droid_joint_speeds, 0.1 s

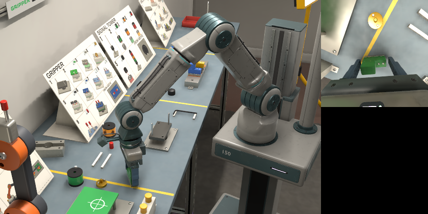R joints 22 34 -11 101 9 46 4, 509 -257 30, 0 1 -100, -65 -76 0, 76. Torso joints 480. Base. Camera 1366 377 899, -74 -45 -50, -52 85 0

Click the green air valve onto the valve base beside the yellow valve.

[0.00, 0.00, 0.00, 0.00, 0.00, 0.00, 0.00, 0.31, 0.000, 0.000, 0.000, 0.00]
